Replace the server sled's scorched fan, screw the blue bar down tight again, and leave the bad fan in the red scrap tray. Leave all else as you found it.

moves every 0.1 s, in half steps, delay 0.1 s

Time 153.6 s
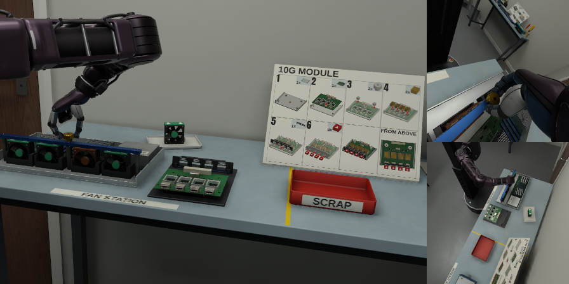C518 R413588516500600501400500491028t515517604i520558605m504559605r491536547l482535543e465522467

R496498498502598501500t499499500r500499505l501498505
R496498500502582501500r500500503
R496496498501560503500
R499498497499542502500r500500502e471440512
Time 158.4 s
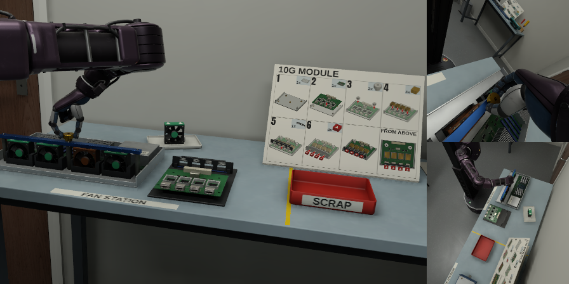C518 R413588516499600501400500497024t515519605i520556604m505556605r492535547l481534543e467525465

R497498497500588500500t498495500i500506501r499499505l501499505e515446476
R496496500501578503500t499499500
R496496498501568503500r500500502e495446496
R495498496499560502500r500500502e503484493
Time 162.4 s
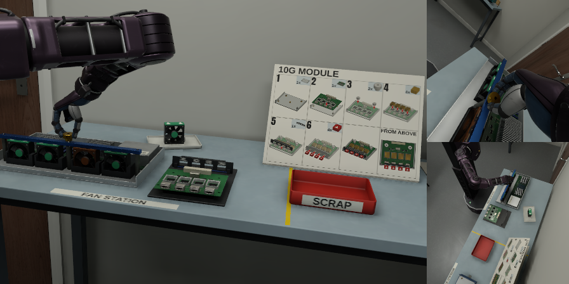C518 R413587517500600501402500518019t514523604i520555605m505554604r491535547l482535543e470522462

R493498497499452502500
hold
hold
Rt501526490i498488496m499492497r500501500
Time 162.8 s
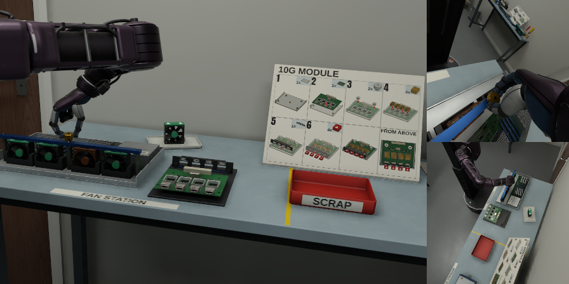C518 R413587516498600501402498479019t515523604i520555605m505554604r491535547l482535543e465525468

R493498495498500499500t500513497i499494499m500496499
R493498495498510499500t500499500i500501500m500501500r500499500
R494500498498548499500t500498500i500502500m501503500r500499500
R496500498498586499500t500497500i500505500m500505500
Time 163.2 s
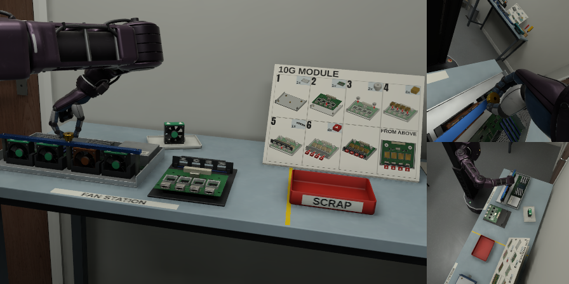C518 R413587516499600501401499485022t514520604i519556605m505555604r491535547l482535543e465525467

R498500495500598500500t500493499i500508500m500508500r500500501l500499502e537464455
R496498494500592500500t500493500m500507501r500499505l500499503
R494498498500582500500t499495500l500498505
R496498498500572500500t499499501
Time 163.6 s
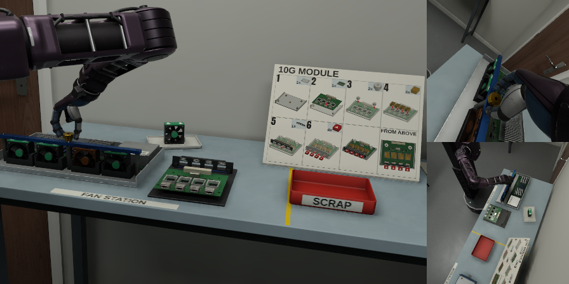C518 R413588517500600501412500547037t514514604i519563605m505563605r491534550l482534545e472519460

R497498497499562502500m500501500r500500502l500500502e497466497
R495498496499558502500r500500502l501500501e508508491
R496500498500562500500l501500501e520552484
R500500500500584500500r500500502
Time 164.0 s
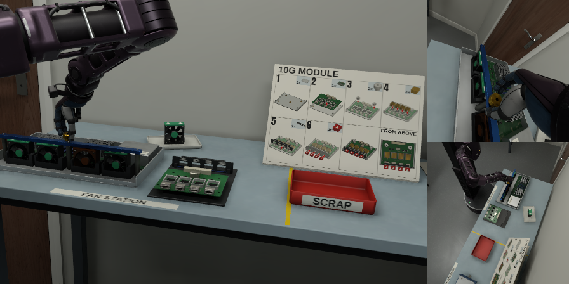C518 R413588517500600500440500580038t513514605i519564605m506564605r491534553l482533548e472512458

R501498503503606499500r500500502l500500501
R498498504503618499500l500500501e472530540
R497498503503620499500l500500501e449504563
R496500500500620500500e419462583
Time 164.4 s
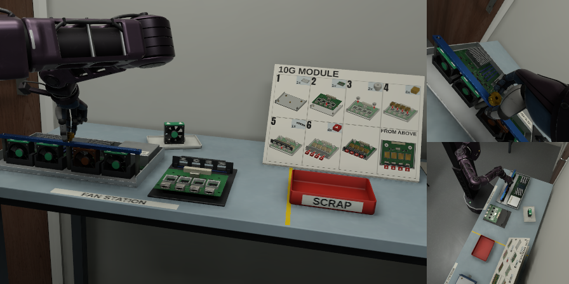C518 R414588517500600501508499600038t513514605i519564605m506564605r491534555l482533549e471522461

R494500498498620499500e387410591
R498498499499620497500e362388585
R502496501500612496500t499507499i500495500m500494500e367410561
R503494499500574496500t499512499i500489500m500489500e412446532
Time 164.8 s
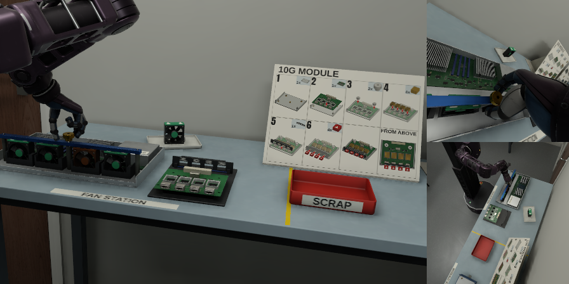C518 R414588517500600500579500561038t513514605i519564605m506564605r491534555l482533550e451509477

Rt500504500i500497501m500497501
R502498496499504497500t501505499i500499500m500499499r500500499e481482503
Rt501510498i500498499m499497498r500500498l500500498e484482502
R496498498500496500500t501518495i499491498m499490497l501500498e485482500
